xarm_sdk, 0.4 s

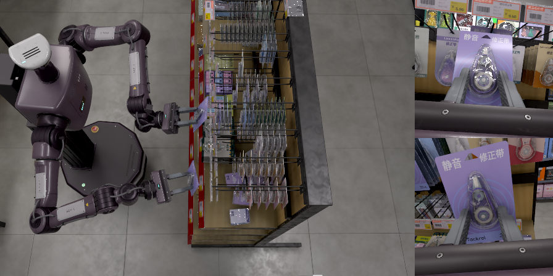R 613 -358 1216, 92 35 -18, 33 -94 -11, 40. L 616 -117 1251, 92 3 38, 3 -100 1, 40. Base. Camera 689 -689 2490, -1 37 -93, 100 8 2
right.set_servo_cartesian([613.3, -358.0, 1215.8, -147.8, -77.7, -12.0])
right.set_gripper_position(307)
left.set_servo_cartesian([616.5, -117.4, 1250.7, 1.4, -67.5, -179.8])
left.set_gripper_position(311)
base.move(0.0, 0.0, 0.0)

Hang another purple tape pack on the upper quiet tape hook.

right.set_servo_cartesian([613.4, -357.6, 1215.9, -147.9, -77.8, -11.9])
right.set_gripper_position(258)
left.set_servo_cartesian([629.9, -125.8, 1273.6, 1.4, -67.0, -179.9])
left.set_gripper_position(257)
base.move(0.0, -0.1, 0.0)
